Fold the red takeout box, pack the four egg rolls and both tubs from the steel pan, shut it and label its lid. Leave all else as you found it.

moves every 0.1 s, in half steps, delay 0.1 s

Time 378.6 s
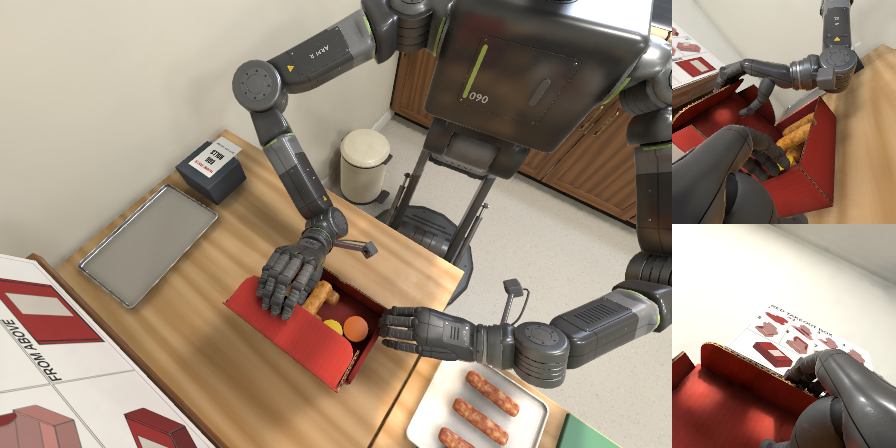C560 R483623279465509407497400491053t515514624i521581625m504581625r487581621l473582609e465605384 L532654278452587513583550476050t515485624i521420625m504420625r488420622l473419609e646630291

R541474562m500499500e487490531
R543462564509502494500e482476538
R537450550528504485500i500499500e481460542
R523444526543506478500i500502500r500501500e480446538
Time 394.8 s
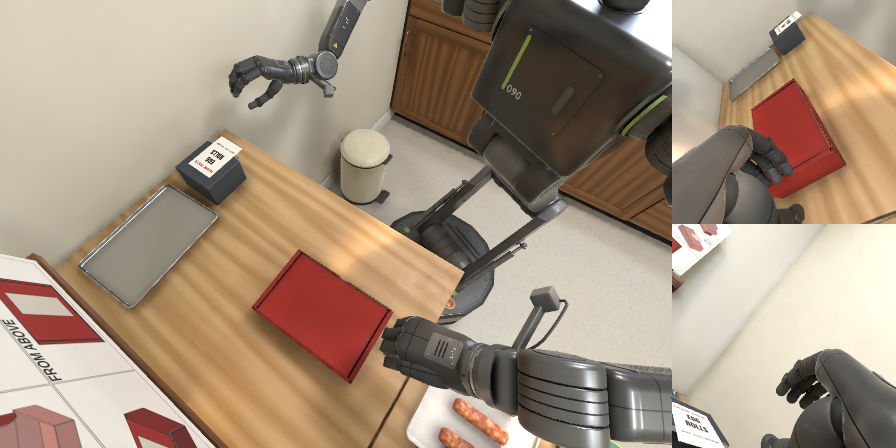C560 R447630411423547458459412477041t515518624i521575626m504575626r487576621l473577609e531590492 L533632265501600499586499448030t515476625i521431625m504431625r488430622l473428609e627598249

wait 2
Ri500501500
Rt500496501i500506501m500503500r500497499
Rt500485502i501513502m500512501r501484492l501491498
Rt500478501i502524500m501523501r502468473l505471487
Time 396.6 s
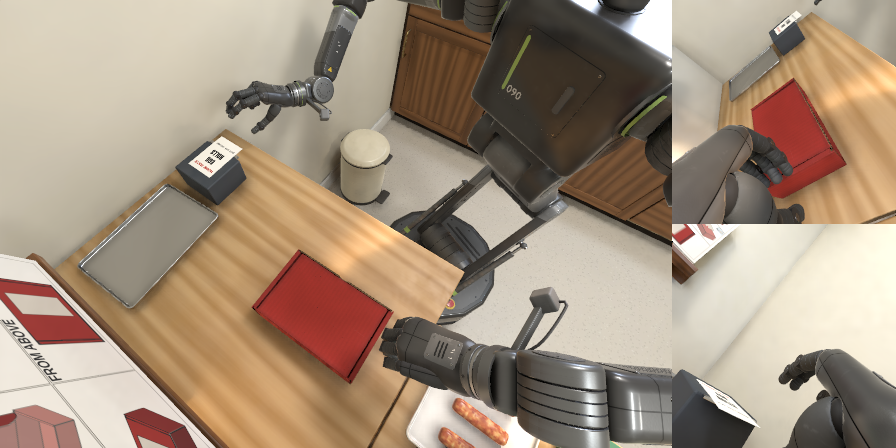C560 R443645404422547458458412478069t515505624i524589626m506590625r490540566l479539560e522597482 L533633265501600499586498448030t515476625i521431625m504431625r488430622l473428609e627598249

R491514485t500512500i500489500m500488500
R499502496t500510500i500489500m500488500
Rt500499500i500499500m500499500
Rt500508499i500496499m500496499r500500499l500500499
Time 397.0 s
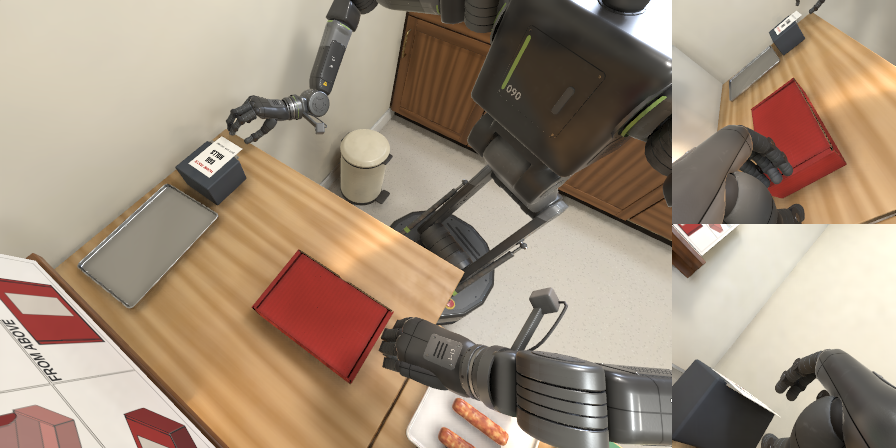C560 R440650400422547459458412478040t515520624i524575626m506575625r490540566l479539560e518600477 L533633265501600499586498448030t515476625i521431625m504431625r488430622l473428609e627598249

Rt500501500i500496500m500496500r500499500l501500500
Rt500504500i500494500m500495500r500500501
Rt500501500i500499500m500499500r500500501
Rt500499500i500499500m501500500
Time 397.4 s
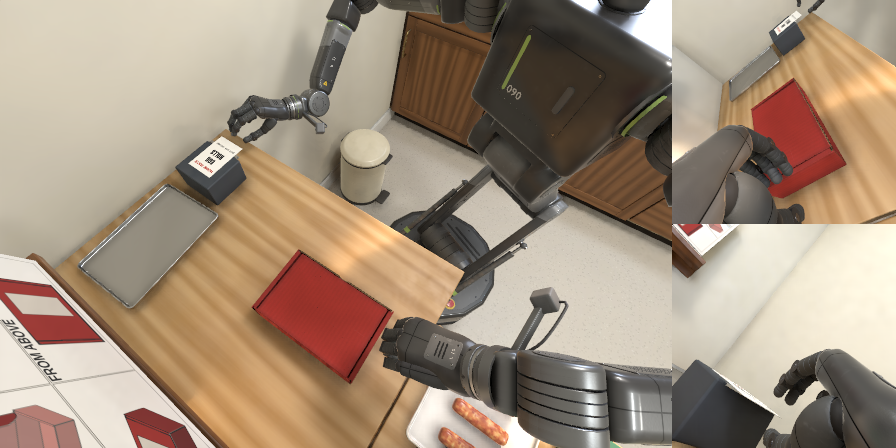C560 R440650400422547459458412478032t515523624i524570626m506570625r490540566l479539559e518600477 L533632265501600499586499448030t515476625i521431625m504431625r488430622l473428609e627598249

R495500493t500503499i500497499m500498499r500500499e492498489
R487502482t501509498i500494499m500495499r500500497l500500498e484504476
R483502472t501513497i499493498m499493498l500500497e483506474
R483502472t500498501i500502501m500501501r500500499l500500499e486508476
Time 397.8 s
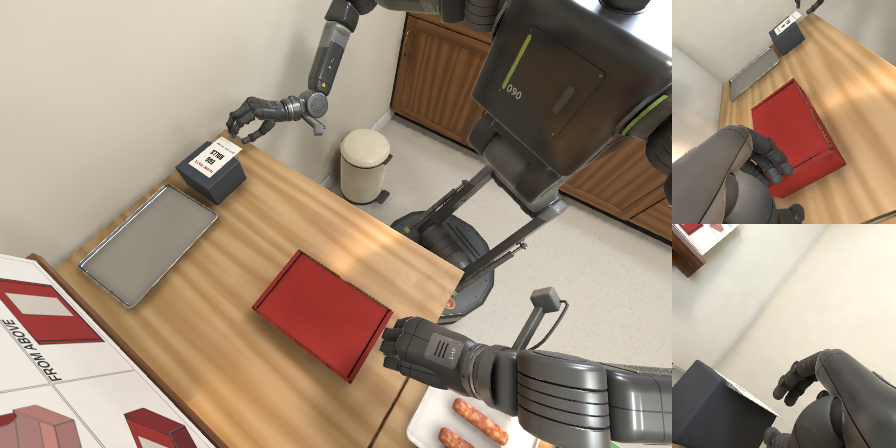C560 R439650398422547459459412478026t515527624i524567625m506569624r490540566l479539559e517600474 L533632265501600499586499448030t515476625i521431625m504431625r488430622l473428609e627598249

R481498475r500500502l500500502e486506476
R484496478r500500502l500500502
R491496485
hold
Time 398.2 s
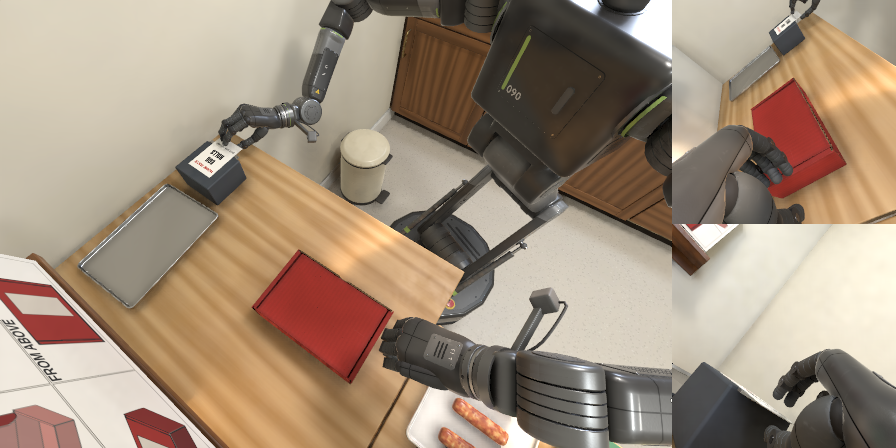C560 R434651392422547459458412478028t515526624i524569626m506569625r490540566l479539559e514602469 L533633265501600499586498448030t515476625i521431625m504431625r488430622l473428609e627598249

hold
hold
hold
Rt500505500i500495500m500496500
Rt500506500i500493500m500495500
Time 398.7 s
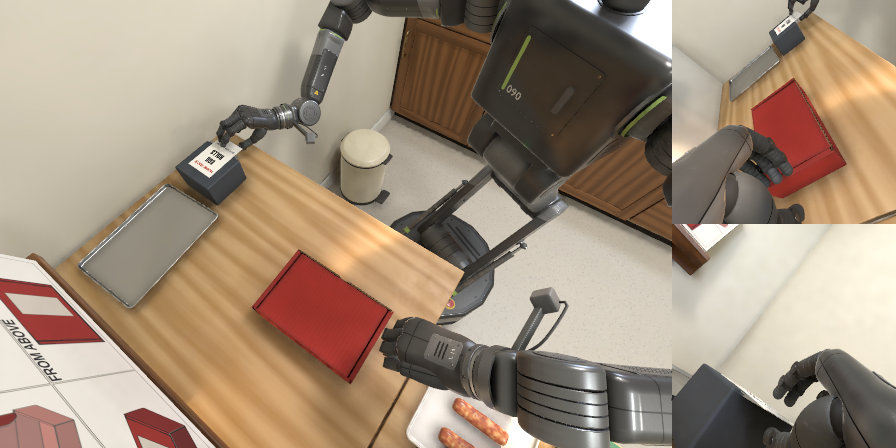C560 R434650392422547459458412478030t515525625i524569626m506569625r490540566l479539559e513602469 L533632265501600499586499449030t515476625i521431625m504431625r488430622l473428609e627598249

Rt500506500m500495500
Rt500505500i500493500m500495500
Rt500505500i500493500m500495500
Rt500504500i500493500m500495500
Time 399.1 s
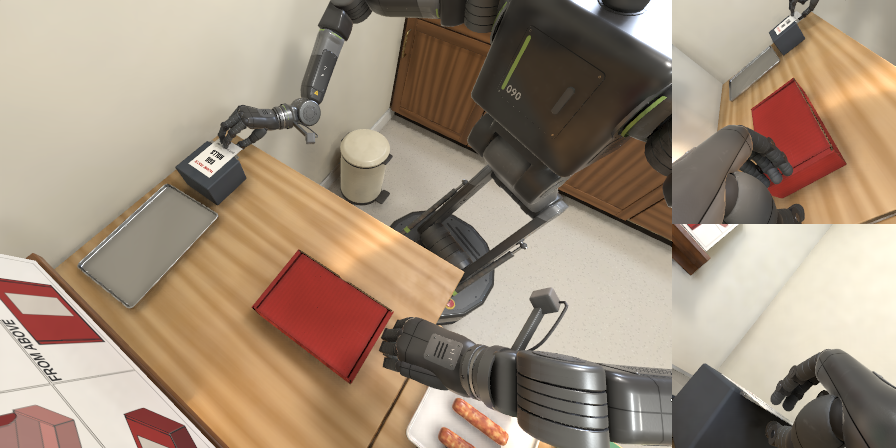C560 R434650392422547459458412478015t515532625i524561626m506563625r490540566l479539559e513602469 L533633265501600499586499448030t515476625i521431625m504431625r488430622l473428609e627598249

Rt500505500i500493499m500495500
Rt500505500i500493499m500495500
Rt500505500m500495500
Rt500501500i500499500m500495500
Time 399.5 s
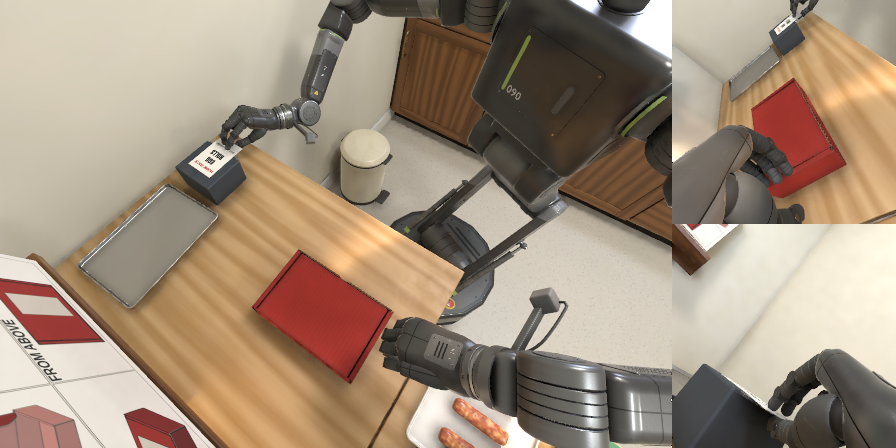C560 R434650392422547459458412478004t515537625i524554626m506557626r490540566l479539559e513602469 L533633265501600499586499448030t515476625i521431625m504431625r488430622l473428609e627598249

Rm500495499
Rt500508497i498494498m500498498
Rt501516494i497490497m500495497r500500497l500500498
Rt502523491i497487495m499492495
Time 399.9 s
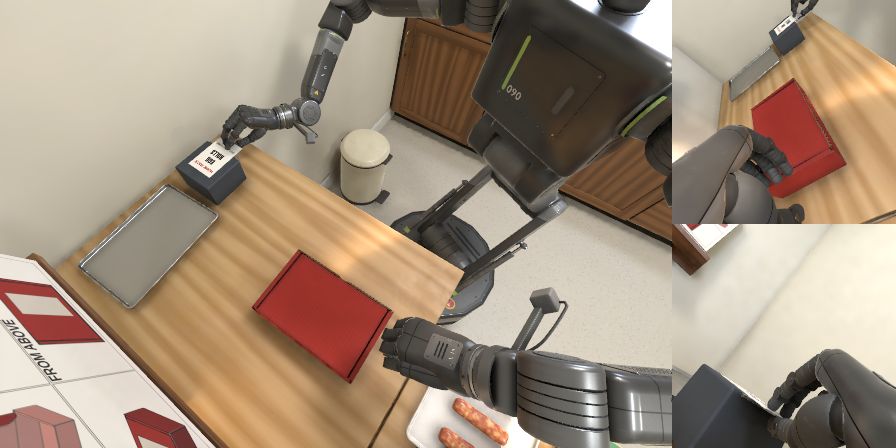C560 R434650392422547459458412478000t515538624i524553626m506554625r490540566l479539559e514602469 L533633265501600499586499448030t515476625i521431625m504431625r488430622l473428609e627598249

Rm499491495r500500497l501500497
Rt502518493r500500497
Rr500500497l501501498
R502500502r500500497l500500498
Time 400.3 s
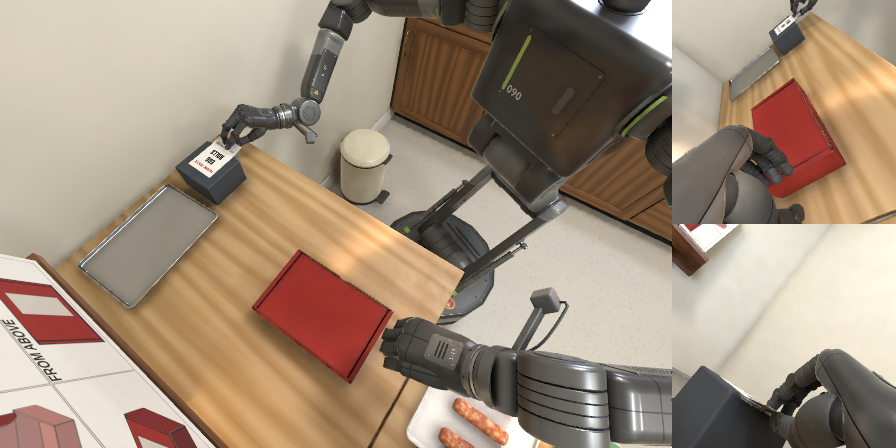C560 R434650392422547459459412478000t515541624i525552626m506554625r490540562l479539556e513602469 L533632265501600499586499448030t515476625i521431625m504431625r488430622l473428609e627598249

R503490504r500500497l500500498
R505478505
R506466509r500501497l500501498
R510452512
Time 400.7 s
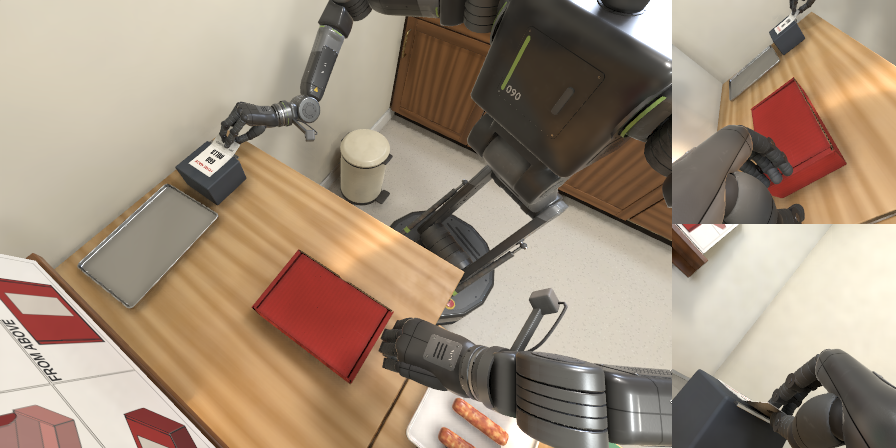C560 R434647392422547459458412478000t515542623i525551625m506553624r490540559l479540554e514601470 L533633265501600499586498449030t515476625i521431625m504431625r488430622l473428609e627598249

R510432512
R514418508i496489495m499491495r499501499l500501498
R525416492e515462528
R537426467e506472513
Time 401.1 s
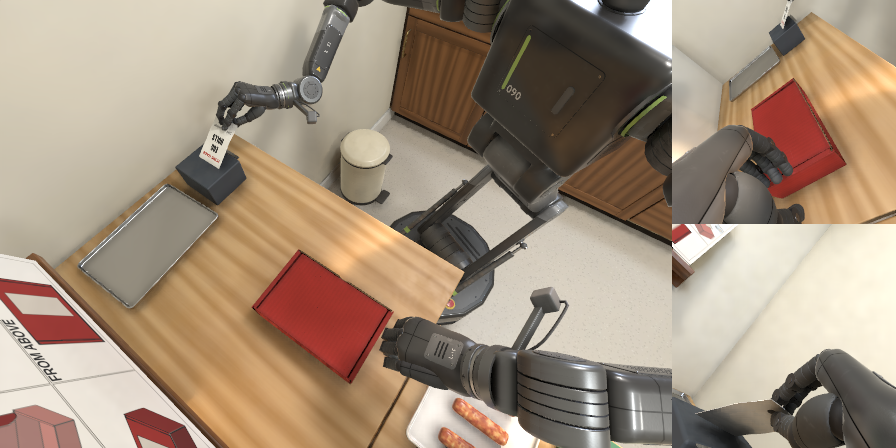C560 R436633394422547459458412478000t515542623i525551625m506554624r490541557l478541552e518596477 L533632265501600499586499448030t515476625i521431625m504431625r488430622l473428609e627598249

R548454439500498500500r500502499e492492491
R553480420500496500500e479504471
R557498409e467508453
R558502411500496500500e466512445
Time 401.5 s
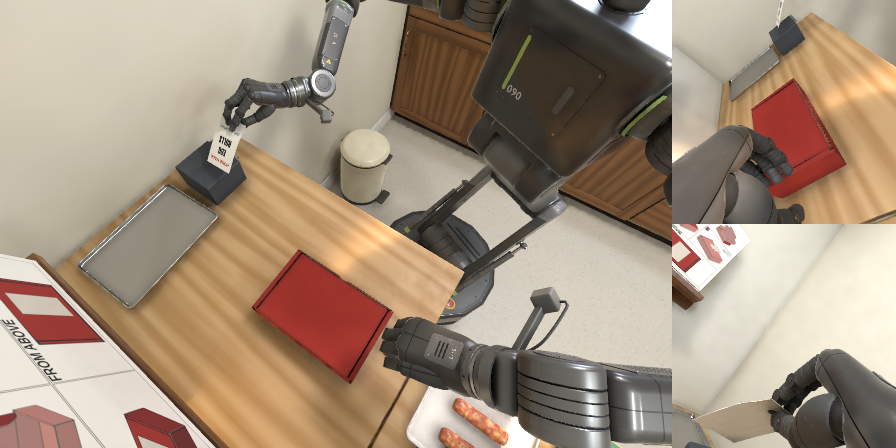C560 R446625380423548458458412477000t515542623i525550625m506553624r490543556l478541551e517593476 L533632265501600499586499448030t515476625i521431625m504431625r488430622l473428609e627598249

R558500413e467514441
R556498415498496500500e469516436
R554498415e470516432
R554502415500496500500e473520428
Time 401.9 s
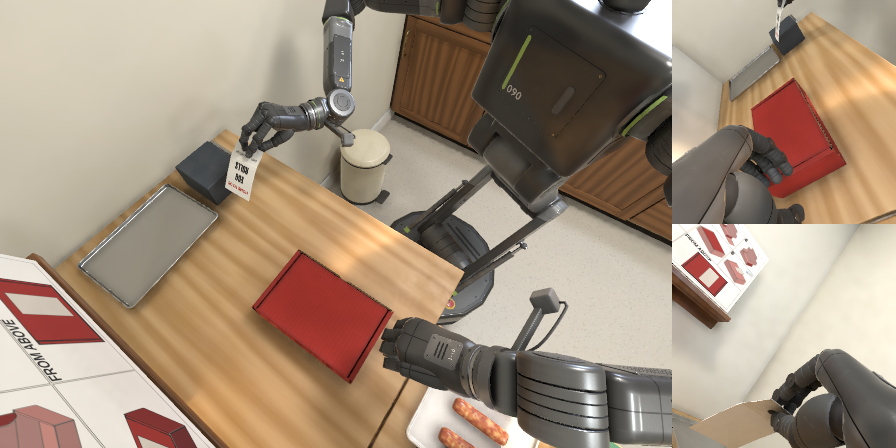C560 R460626359424547455459412477000t515542623i525550625m506553624r490543556l478541551e508596460 L533633265501600499586498448030t515476625i521431625m504431625r488430622l473428609e627598249

R556500415e475516425
R556502415500496500500t504517493e478516421
R554500415e483518416
R554498415500496502500e489520415
